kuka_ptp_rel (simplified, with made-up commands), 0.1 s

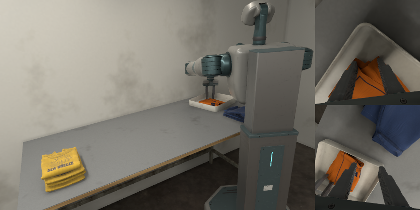R joints 90 22 -83 131 82 -92 51, 451 -10 220, 19 13 -97, -83 54 -9, 50. L joints 78 10 -94 52 83 -80 -140, 754 82 19, 0 2 -100, -6 -100 -2, 45. Torso joints 722. Base. Camera -1105 536 665, 94 1 -34, -2 -100 -8

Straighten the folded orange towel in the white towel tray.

L: PTP_REL {A1 -0.01, A2 -0.26, A3 0.01, A4 -0.42, A5 0.01, A6 -0.05, A7 -0.87}
L: GRIP(42.2)
